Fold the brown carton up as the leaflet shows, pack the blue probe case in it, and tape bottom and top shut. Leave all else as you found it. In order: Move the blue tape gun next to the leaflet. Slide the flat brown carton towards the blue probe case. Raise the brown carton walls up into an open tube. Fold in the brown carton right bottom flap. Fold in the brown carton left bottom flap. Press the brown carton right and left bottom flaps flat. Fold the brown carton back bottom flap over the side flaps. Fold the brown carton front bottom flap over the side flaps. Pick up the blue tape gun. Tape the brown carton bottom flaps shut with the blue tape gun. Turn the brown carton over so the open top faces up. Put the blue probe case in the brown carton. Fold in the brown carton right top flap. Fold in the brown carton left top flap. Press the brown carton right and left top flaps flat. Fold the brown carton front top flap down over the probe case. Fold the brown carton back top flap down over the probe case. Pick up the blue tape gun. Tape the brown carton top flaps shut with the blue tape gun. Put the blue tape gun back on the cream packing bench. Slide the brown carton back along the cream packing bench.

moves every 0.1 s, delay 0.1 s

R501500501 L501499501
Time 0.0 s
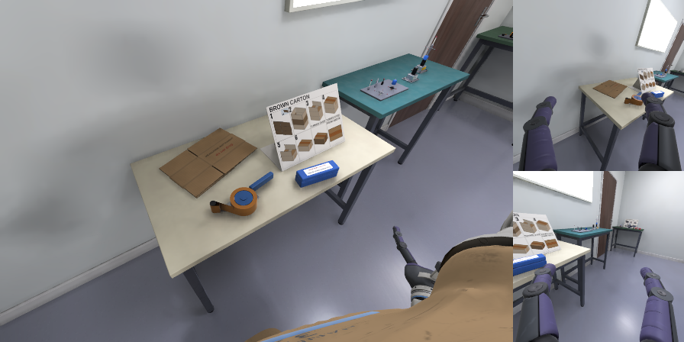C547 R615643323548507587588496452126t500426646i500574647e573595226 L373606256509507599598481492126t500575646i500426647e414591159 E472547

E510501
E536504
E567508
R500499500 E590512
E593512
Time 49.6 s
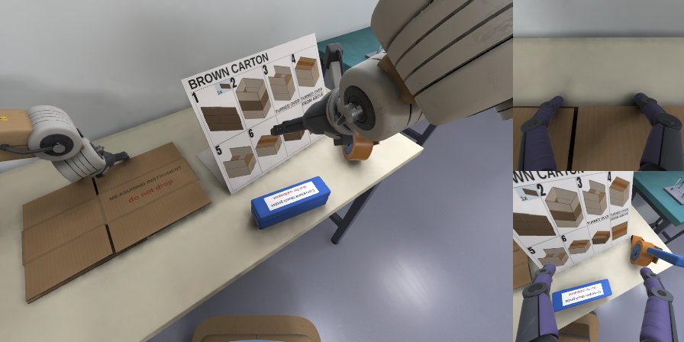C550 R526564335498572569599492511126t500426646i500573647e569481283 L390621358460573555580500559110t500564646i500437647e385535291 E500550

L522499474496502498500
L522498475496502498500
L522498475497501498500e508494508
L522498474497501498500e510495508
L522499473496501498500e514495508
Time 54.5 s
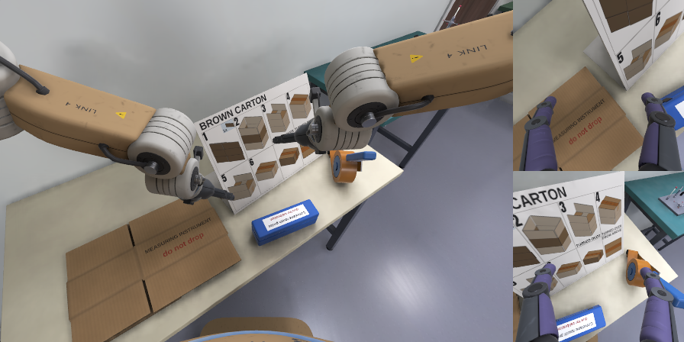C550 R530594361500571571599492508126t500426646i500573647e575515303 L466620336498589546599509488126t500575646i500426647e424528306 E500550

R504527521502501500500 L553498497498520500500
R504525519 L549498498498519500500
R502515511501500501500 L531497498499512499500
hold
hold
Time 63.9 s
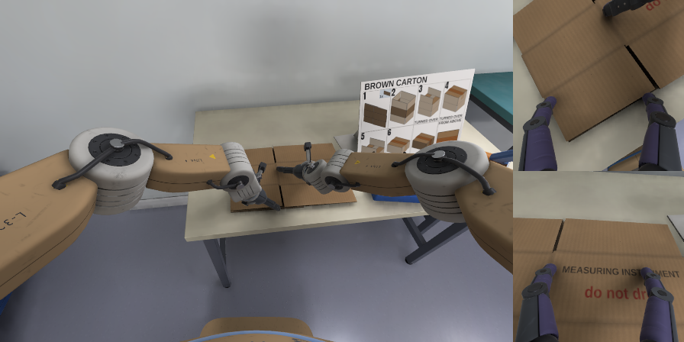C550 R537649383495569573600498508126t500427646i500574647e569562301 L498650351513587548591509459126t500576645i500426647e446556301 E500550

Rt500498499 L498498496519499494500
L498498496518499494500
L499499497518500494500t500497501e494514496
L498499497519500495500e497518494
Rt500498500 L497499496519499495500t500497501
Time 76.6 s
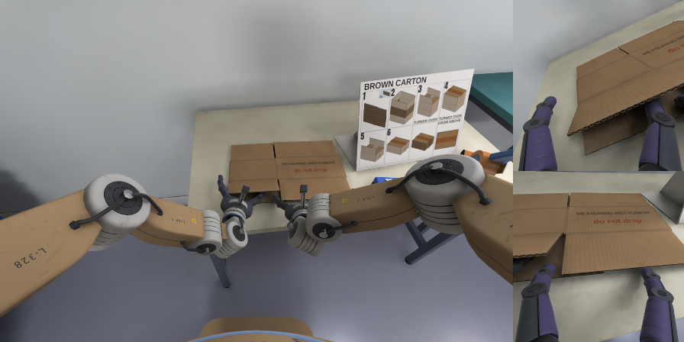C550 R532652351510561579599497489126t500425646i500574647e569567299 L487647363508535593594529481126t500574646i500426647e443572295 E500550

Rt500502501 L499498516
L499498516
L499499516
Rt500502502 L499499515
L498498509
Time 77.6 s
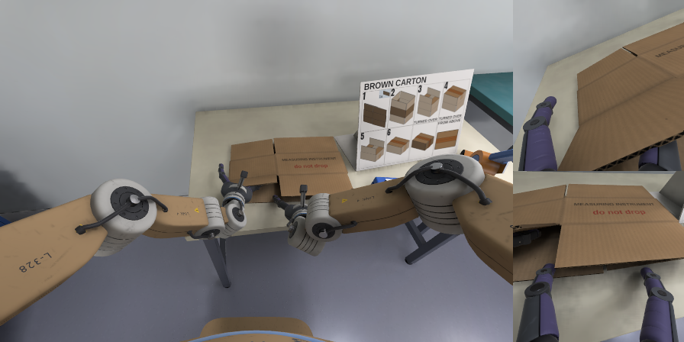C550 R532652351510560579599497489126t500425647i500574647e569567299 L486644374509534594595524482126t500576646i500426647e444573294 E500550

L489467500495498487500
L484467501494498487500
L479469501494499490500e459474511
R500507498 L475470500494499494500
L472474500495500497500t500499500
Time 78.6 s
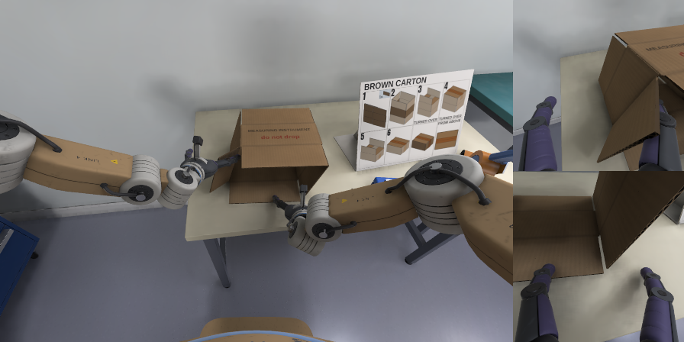C550 R532652351510560579599498489126t500425646i500574647e569567299 L464621373515547587599500483126t500575645i500426647e409547303 E500550

L465499497499497500500
Rt500503502 L464502496500495500500
L465506496500495500500t500497502
L466511496500495500500t500496502
L467516495500496500500
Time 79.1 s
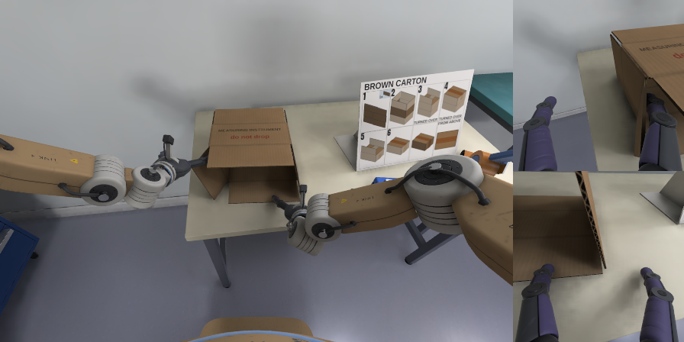C550 R532652352510560579599497489126t500423645i500574647e569567299 L444622372509550586599500489126t500578645i500426647e396544299 E500550

Rt500506502 L468519495500496500500t500493503
Rt500508503 L471522496t500492503e489519490
Rt500511504 L474524496t500491503e489522489
Rt500513505 L483516497500500502500
Rt500514505 Lt500488505
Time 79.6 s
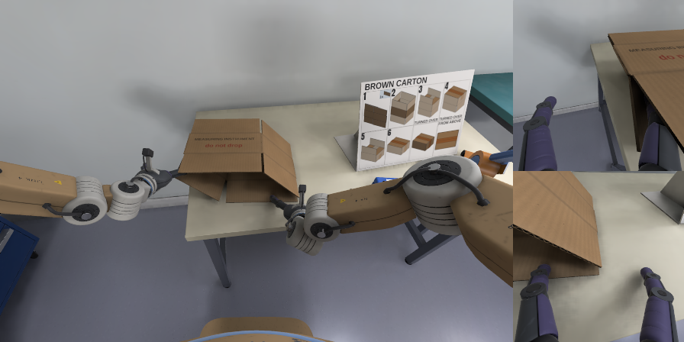C550 R532652351511561579599497489126t500419643i500574647e569567299 L431631370507549587600497493126t500582643i500426647e391551295 E500550

Rt500516506 Lt500484506
Rt500517506 Lt500482507
Rt500518505i500494500 L497503497499500503500t500486506i500506500
Rt500520503i500488500 L509493498498500501500t500491504i500512500
Rt500519503i500488500 L523482500497501498500t500492504i500512500
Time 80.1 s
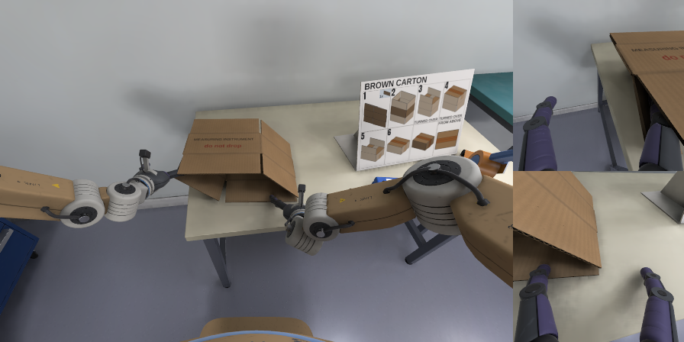C550 R531652352511561579599497489126t500419643i500573647e569567299 L430631370508549587600496493126t500582643i500428647e391551294 E500550

Rt500519503i500489499 L535477503497503495500t500496502i500511500
Rt500519504i500489500e499507496 L537481503496504494500i500511500
Rt500518504i500489500e506512493 L526488501i500511500
Rt500517504i500488500e510517490 Li500511500
Rt500516503i500488500e512519488 Li500511500
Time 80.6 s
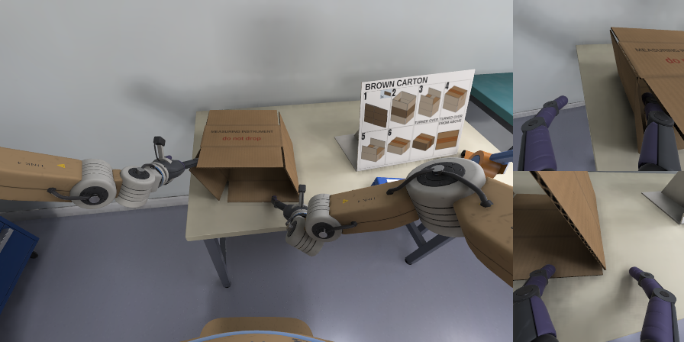C550 R532652351510561579599497489110t500427643i500554647e572569298 L445624371515553583599488489112t500575646i500446647e394546297 E500550

Rt500517503i500488500e511519487 Li500511500
Rt500518503i500489500e509519487 Li500511500
R507506497t500520503i500495500e506517488 L504498500500501499500t500496501i500502500
R507503496t500521503i500495500 L519496502499503497500t500493502i500504499
R506498493t500521503 L532495500497504494500t500492502i500506499
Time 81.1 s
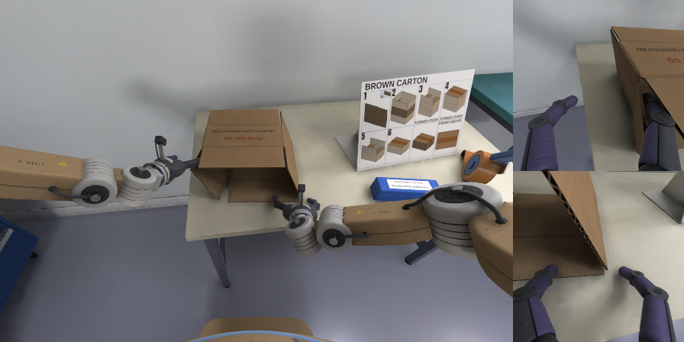C550 R532652351511561578599497489090t500431643i500538647e579576293 L446624371516553583599487489097t500574646i500460647e394546297 E500550

R506490487t500519502e504498501 L528499486495503492500t500491501i500507499
R505481480499500496500t500514501e509496500 L517502471493501491500t500491500i500508500
R503473473t500509500e515499497 L507503461493500491500t500490499i500509499
R506472471500500500500t500507500 L504504458493500491500t500490499i500510499
R514477482502501508500t500508500 L502504466494500492500t500489499i500509498
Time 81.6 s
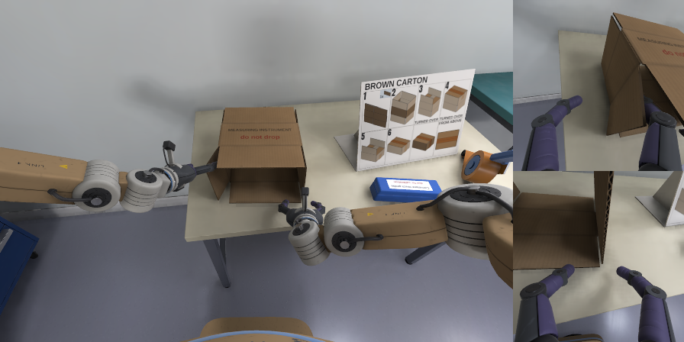C550 R533644342512562578599493490063t500456646i500536647e584575292 L457624361527558577595472488075t500560648i500469646e392547295 E500550

R522482494504502516500t500502500i500492499 L502503475496500493500t500488499i500507499
R524485499504502520500t500504500i500500499 L502502480496500495500t500488499i500506499
R523487499502502521500t500502500i500501500e506444520 L502502480496500495500t500489499i500505499
R517492497500502517500e507472507 L502501488498499495500t500490499i500505499e493510492
R513493498501502511500e516504493 L503500495500498494500i500485503e495513492
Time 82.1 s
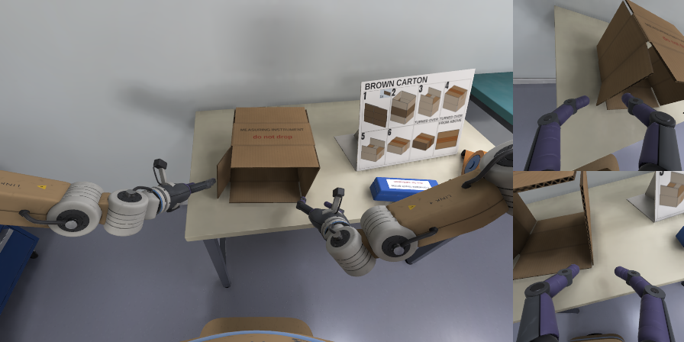C550 R543635338495559581596524488054t500464646i500534646e594553299 L458627346534561572591459492044t500541646i500480644e385551290 E500550

R512494499502501509500e523521484 L504499498500498494500i500484503e498510495
R512493501503501508500e523522481 L504498499500498494500
R511493501503501508500e518513485 L504499500500497494500
R510494500503501508500e515506489 L503500500500497494500
R509495500503501509500e514504490 L503499499500498493500
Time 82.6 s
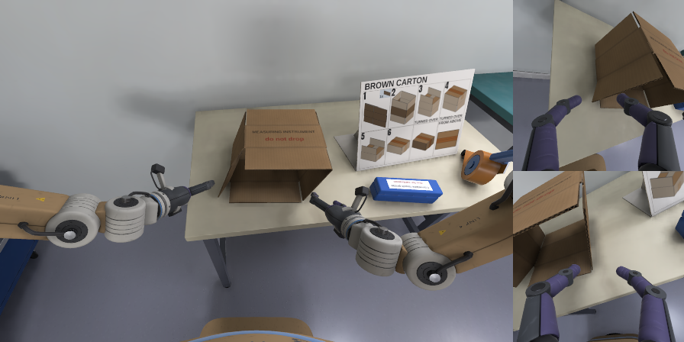C550 R548632339489556582591538486055t500464646i500535647e603559293 L460627346537558573587450496054t500536646i500466647e384554289 E500550

R508495499502500509500e514503489 L504499499500498493500
R508494499502500509500e516503487 L504499499500497494500
R509495499502501508500e516503487 L504499499500497494500
R509495499502501508500e515502487 L503499499500498494500
R516492508502500519500e529497475 L504502507499494483500
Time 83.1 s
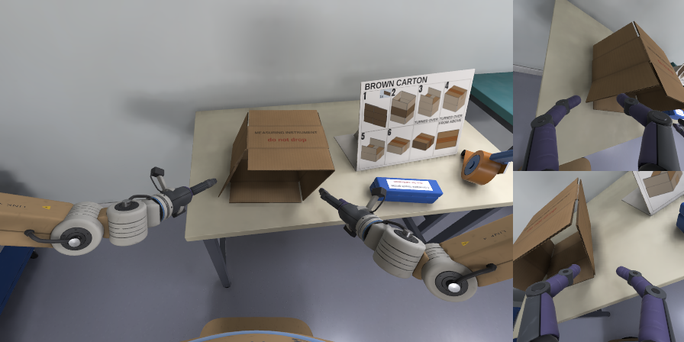C550 R552630339481551584584553487055t500464646i500535647e611561287 L462627346540554574580440500054t500536646i500465647e385557288 E500550

R529491519501500536500e542495459 L505508518497489467500
R530497529498498545500e530502464 L506511524495488457500
R519507537494495548500e502515487 L505512524494490453500
R504513540492493541500e479528506 L503510521495492460500
R493515540492494532500e466538510 L502509518496495472500
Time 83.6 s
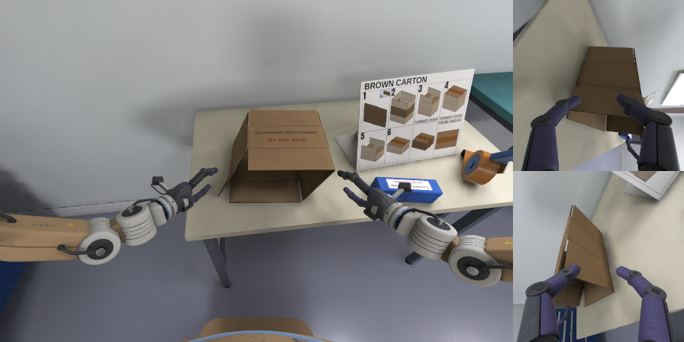C550 R562628352453531583536592486055t500464646i500535647e622563273 L465631356553531579531406516055t500536646i500465647e390572284 E500550

R490514534494496524500e458543507 L502506514498497481500
R494509519496498514500e469530503 L501503507499498489500
hold
hold
hold
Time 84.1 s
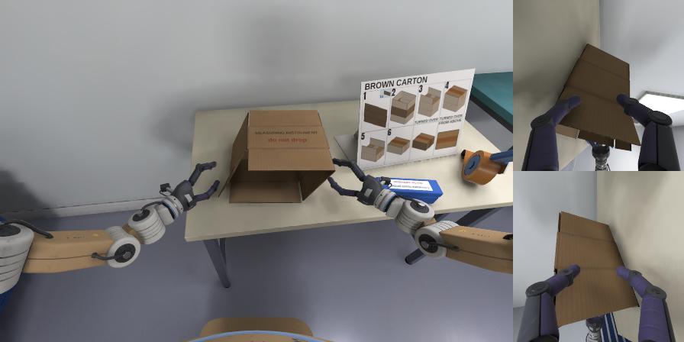C550 R560634365438517576501598479055t500464646i500535647e609579275 L466634362557517581499402522055t500536646i500465647e398581280 E500550

hold
hold
R499498500
R498498500 L500498499
hold
hold
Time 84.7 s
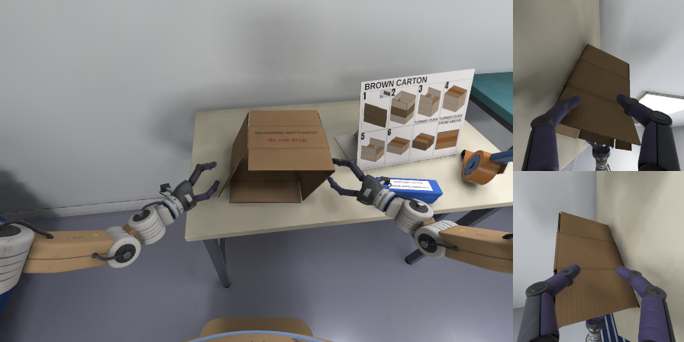C550 R559634366438517576501598479055t500464646i500535647e608579276 L466634362556517581499402522055t500536646i500465647e398581280 E500550

hold
B503500500
B511501500
B521501500
B528501500
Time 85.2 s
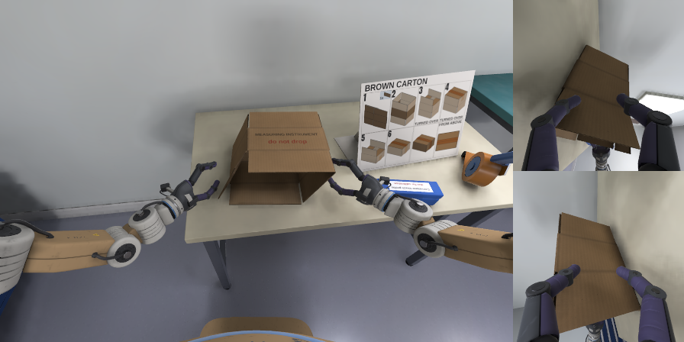C550 R559634367438517577501598479055t500464646i500535647e608579277 L466634363556517581499402521055t500536646i500465647e398582282 E500550

B532501500
B532501499
B527501499
B517501500
hold
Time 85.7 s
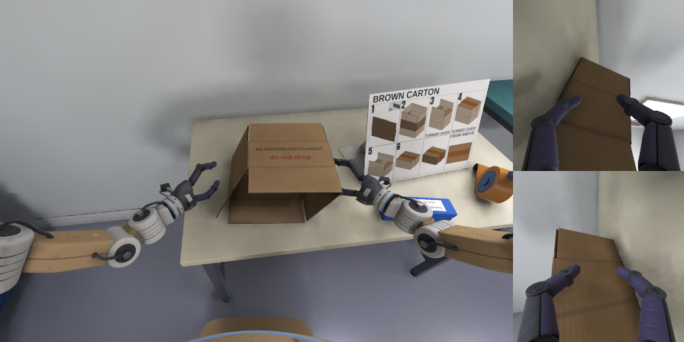C551 R559634365438518576501598478055t500464646i500535647e608578274 L466634362556518581499402522055t500536646i500465647e398581279 E500550

hold
hold
hold
hold
hold
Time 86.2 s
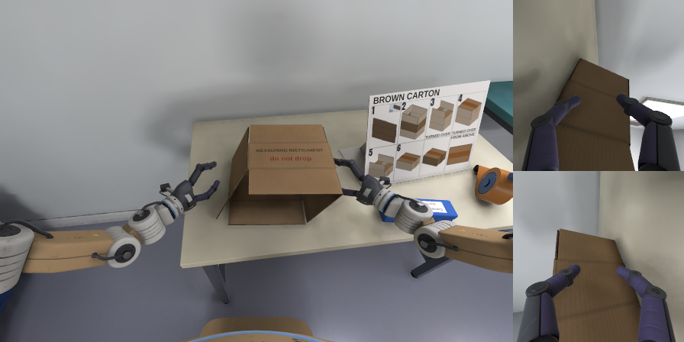C550 R559634366438517576501598479055t500464646i500535647e608578276 L466634363557517581499402522055t500536646i500465647e398581281 E500550

hold
R490503496500502500500 L511502500500501500500
R480508493500503500500 L521506502500502500500
R480506495 L522506503
R485501497 L519504502500501500500
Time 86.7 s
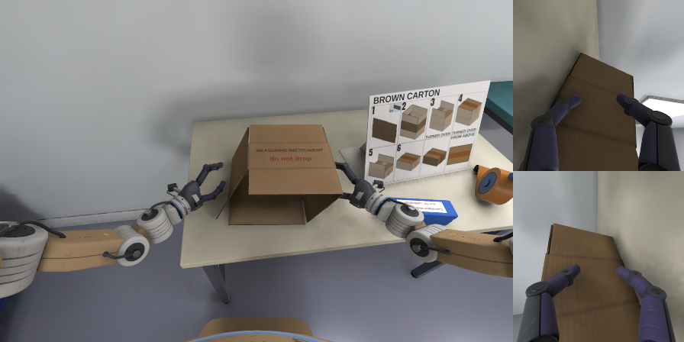C550 R554636365440517578500598478055t500464646i500535647e607580276 L472636363558517580499402522055t500536646i500465647e402583281 E500550

R487499498 L514501500
R487498498 L510499499
R487498498
R487498499 L502498498i500497500
R487498499
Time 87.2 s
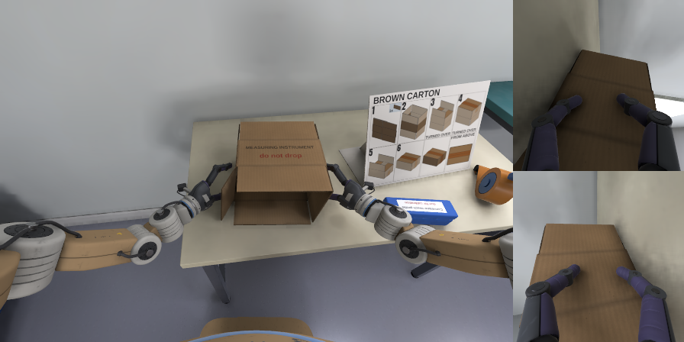C550 R548637364440517578500598478055t500464646i500535647e604581276 L478637364558517579500402522053t500536646i500467646e408585282 E500550

R487498499 L501498499
Li500496500
R493499498 Li500496501
hold
Lt500501501
R495497498 L504498498i500496501
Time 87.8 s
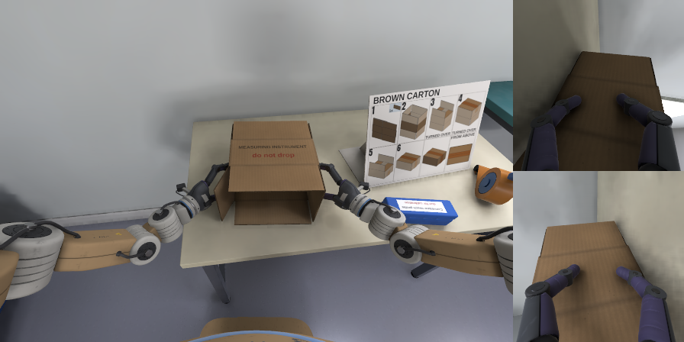C550 R545637365441517579500598479055t500463646i500535646e603582277 L477637364558517580500402522053t500536646i500466646e407585282 E500550

R495491497 L504491498
R496484497499499500500 L503484497499501500500i500495501
R495477492491499501500t500501500 L502477492491501500500
R495472487483499501500 L502473486483502499500t500503501
R494470482478499500500 L502470482478502499500
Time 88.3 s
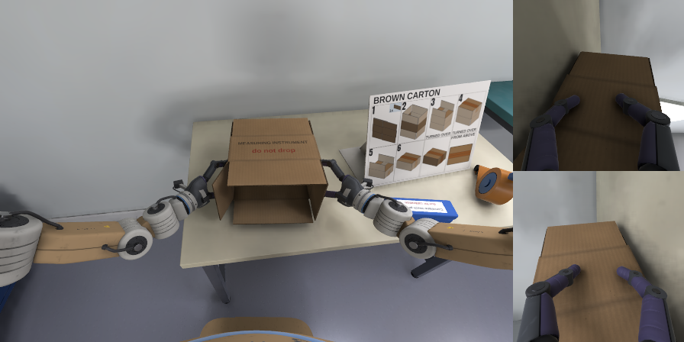C550 R545630362441524577500595470055t500464646i500536646e609576277 L476630362558525578500405531057t500535646i500462647e401580283 E500550

R494472480477499500500 L502470481477502499500t500502500
R494474480477499500500 L502472480477502499500t500498499i500504499
R493474480476498501500 L502473481476501499500t500494499i500510499e486459511
R493478481476498501500 L502478482476501499500t500490498i500515498e494462512
R494481482476499500500t500500499i500499501 L502481482476502498500i500515498e500466512
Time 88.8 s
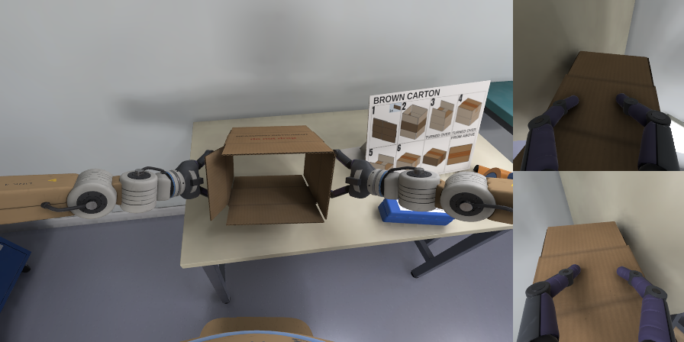C550 R544618352441554560500574433055t500464646i500536646e623554278 L475618352558554561500426567054t500534646i500463646e387559288 E500550

R494483482476499500500 L502483483476501498500t500496499i500510499e503471511
R494486482476499501500 L502486483476501499500t500501500i500503500
R494489483476499501500e489480515 L501489483476501500500t500504501i500497501
R494491483476499500500t500500501e485482518 L501492483476501500500t500505501i500494502
R494495484476500500500e484487516 L501495483475500499500i500493502
